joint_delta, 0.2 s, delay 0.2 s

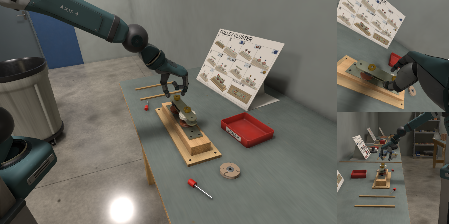R joints 61 12 109 21 12, 347 -466 171, 11 4 -99, 35 -94 0, 21, tips 15 21 125, 15 72 125, 7 43 75. Torso joints 580. Base. Camera -323 -593 505, 84 20 -51, 19 -98 -7

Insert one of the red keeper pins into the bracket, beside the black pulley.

R463467552471593501t500500500i500500500m500500500 B500500500
